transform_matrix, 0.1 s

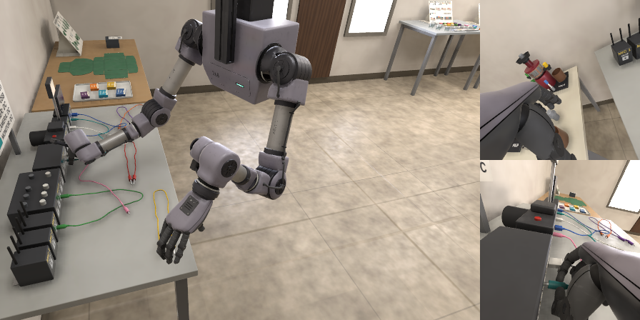R 501 -515 30, 30 -26 -92, -65 -76 1, 0, tips 15 35 108, 22 55 110, 5 45 62, -12 43 55, -28 40 50. L 521 322 262, 0 0 -100, -100 0 0, 96, tips 15 12 123, 26 -106 124, 5 -106 125, -16 -106 122, -40 -102 103. Base. Camera 837 792 897, -60 -56 -57, -71 70 6
right matrix: 0.697 -0.653 0.297 0.501 -0.597 -0.757 -0.264 -0.515 0.397 0.006 -0.918 0.030; gripper: 0.000; thumb: 0.015 0.035 0.108; index: 0.022 0.055 0.110; middle: 0.005 0.045 0.062; ring: -0.012 0.043 0.055; little: -0.028 0.040 0.050
left matrix: 0.000 -1.000 0.000 0.521 -1.000 0.000 0.000 0.322 0.000 0.000 -1.000 0.262; gripper: 0.096; thumb: 0.015 0.012 0.123; index: 0.026 -0.106 0.124; middle: 0.005 -0.106 0.125; ring: -0.016 -0.106 0.122; little: -0.040 -0.102 0.103
base: 0.000 0.000 0.000

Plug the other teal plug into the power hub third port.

right matrix: 0.697 -0.652 0.298 0.504 -0.597 -0.758 -0.264 -0.515 0.398 0.007 -0.917 0.032; thumb: 0.020 0.052 0.098; index: 0.021 0.039 0.100; middle: 0.005 0.045 0.063; little: -0.028 0.040 0.051
left matrix: 0.001 -1.000 0.000 0.522 -1.000 -0.001 0.000 0.321 0.000 0.000 -1.000 0.262; index: 0.026 -0.105 0.124
